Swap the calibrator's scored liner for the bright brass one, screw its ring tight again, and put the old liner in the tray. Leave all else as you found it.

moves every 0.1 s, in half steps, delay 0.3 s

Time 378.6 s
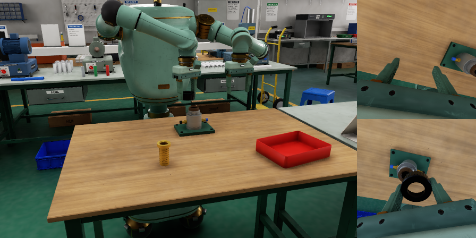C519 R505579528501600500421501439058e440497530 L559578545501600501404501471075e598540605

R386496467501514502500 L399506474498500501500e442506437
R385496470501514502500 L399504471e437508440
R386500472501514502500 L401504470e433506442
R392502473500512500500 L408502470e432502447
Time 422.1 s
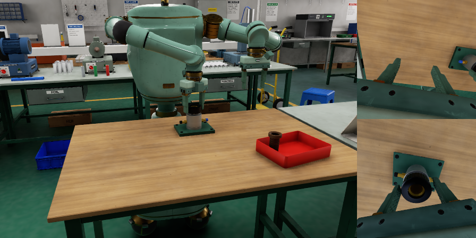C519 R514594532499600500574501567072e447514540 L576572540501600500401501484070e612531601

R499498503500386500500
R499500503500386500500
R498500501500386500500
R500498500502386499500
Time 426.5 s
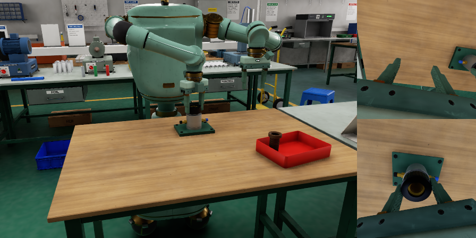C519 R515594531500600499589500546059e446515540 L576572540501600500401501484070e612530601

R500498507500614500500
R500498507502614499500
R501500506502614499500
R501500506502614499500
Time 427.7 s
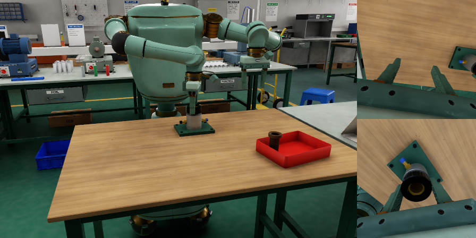C519 R515594531499600501480500402059e444525541 L576572540501600500401501484070e612530601

hold
hold
hold
R500500500500500500500
hold
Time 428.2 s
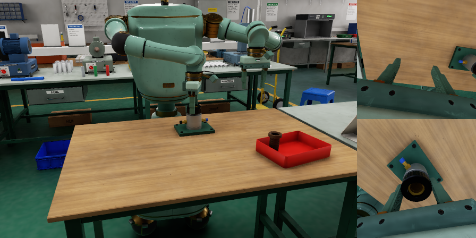C519 R515594531499600501479500402059e444525541 L576572540501600500401501484070e612530601

hold
hold
R500500500500500500514
R500500500500500500513
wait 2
R499498503500486500500
R500498504502450499500
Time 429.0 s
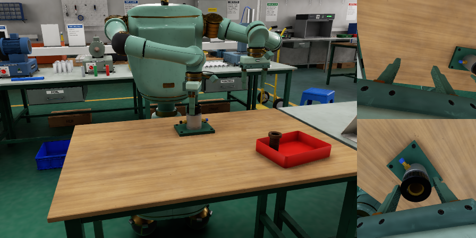C519 R515594531499600501479500402072e444525541 L576572540501600500401501484070e612530601

R502498503502416499500
R501500502500400500500
R501498502499398498500
R498498501500398500500
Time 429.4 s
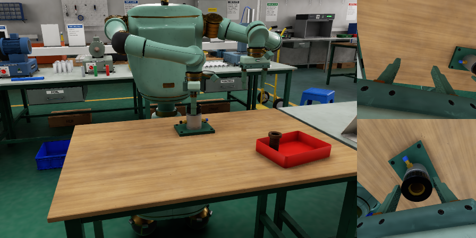C519 R515594531499600501502501400072e444524541 L576572540501600500401501484070e612530601

R497498499500400500500
R499498498500400500500
R498498501500398500500
R500498500500398500500
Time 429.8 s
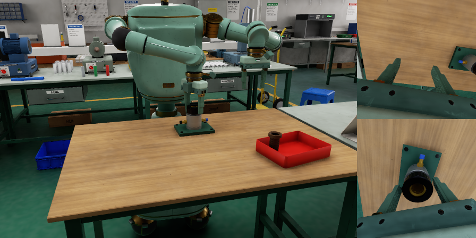C519 R515594532499600501562501421072e445520541 L576572540501600500401501484070e612530601

R498500501500398500500
R498500501500400500500
R498498501500412500500
R501498502500448500500
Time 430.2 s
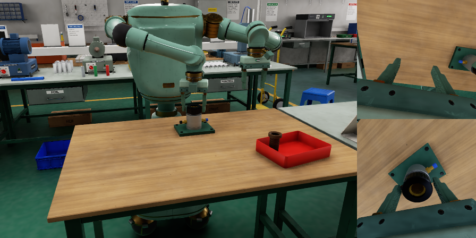C519 R514594532499600500600501492072e446517540 L576572540501600500401501484070e612530601

hold
hold
R497498499500500500476
hold
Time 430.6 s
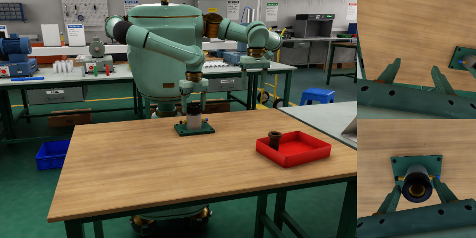C519 R514594532499600499591501542072e447515541 L576572540501600500401501484070e612530601

hold
hold
R499498498500502500500
R499498498500526500500
R499498498500560500500
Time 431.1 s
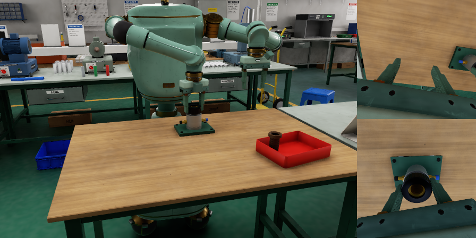C519 R514594532499600500591501542059e447515541 L577572540501600500401501484070e612530601

R497498499500584500500
R497500499500590500500
R497500499500590500500
R497500499500590500500
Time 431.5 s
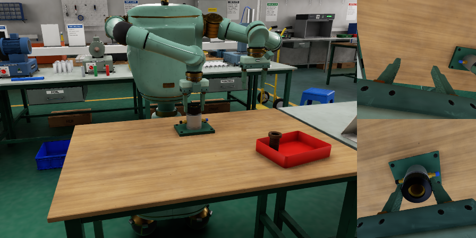C519 R515594532499600500599501516059e447515541 L576572540501600500401501484070e612530601

R497500499500592500500
R496500500500590500500
R496500500500582500500
R495500499500570500500
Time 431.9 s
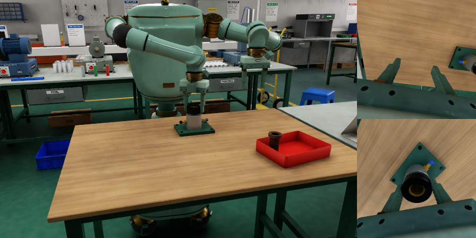C519 R515594532499600500592501461059e446518541 L577572540501600500401501484070e612530601

R495500499500556500500
R496500500500546500500
R496500500500536500500
R494498501500528500500
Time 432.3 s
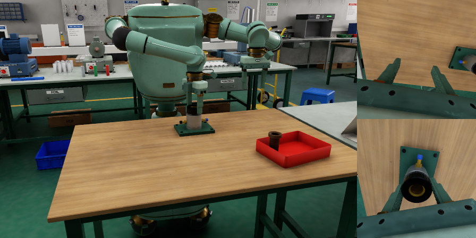C519 R515594531499600501552501415059e446520541 L577572540501600500401501484070e612530601

R497498502500518500500
hold
hold
R498498504500512500500
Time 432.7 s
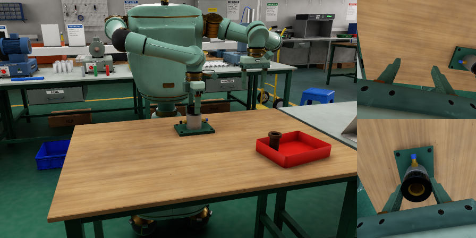C519 R515594531500600500532500405059e445521541 L576572540501600500401501484070e612530601

R498498504500518500500
hold
hold
hold
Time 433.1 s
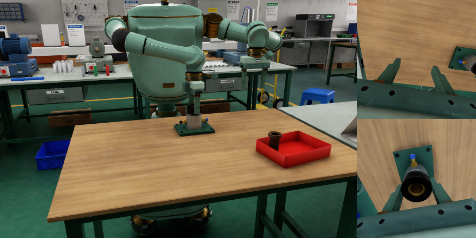C519 R515594531500600500529500404058e445522541 L576572540501600500401501484070e612530601

R499498503500500500500
hold
hold
hold
R498498501
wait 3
R498498501500500500522
hold
hold
R501500502
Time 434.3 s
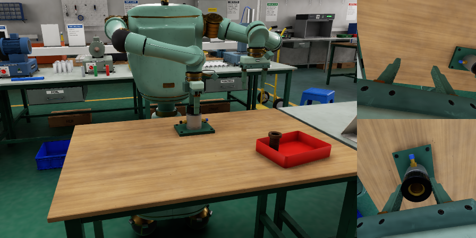C519 R515594531500600500525500403058e445522541 L576572540501600500401501484070e612530601

R501496502
R500484504500504500500
R498466504
R490436503
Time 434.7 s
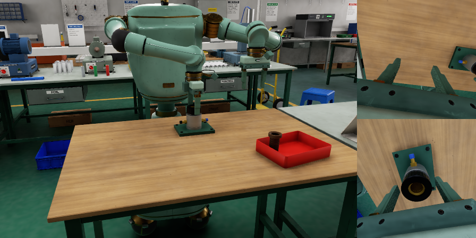C519 R515594531500600500525500403080e445522541 L576572540501600500401501484070e612530601

R477416500501500502530
R446426499
R420448498
R406464495
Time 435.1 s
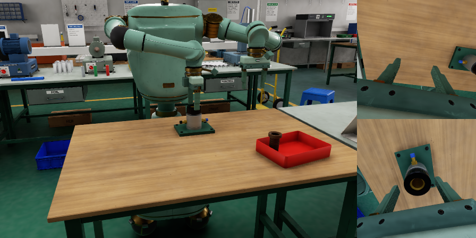C519 R515589532500600500523500403080e443518540 L576572540501600500401501484070e612530601

R410470493
R431478494
R453486495
R477494497 L501500502
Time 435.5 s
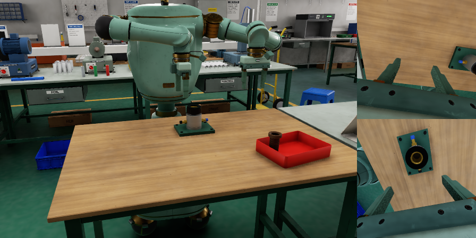C519 R500575531500600500523500403110e428509537 L576572540501600500401501484070e612530601

R491498501
hold
hold
hold
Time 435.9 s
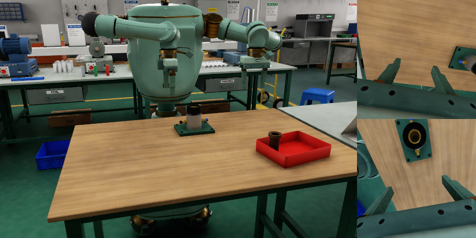C519 R490572530500600501523501403110e418507537 L576572540501600500401501484070e612530601

hold
hold
hold
hold
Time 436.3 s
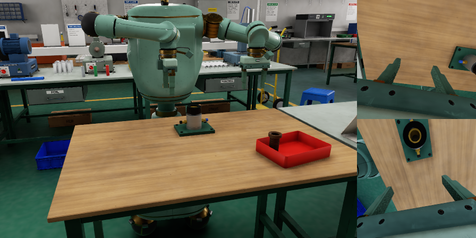C519 R489572530499600501523501403110e418507537 L576572540501600500401501484070e612530601

hold
hold
hold
hold
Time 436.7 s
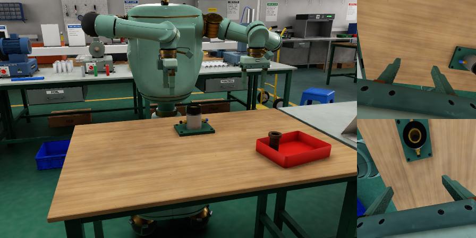C519 R489572530499600501523501403110e418507537 L576572540501600500401501484070e612530601

done
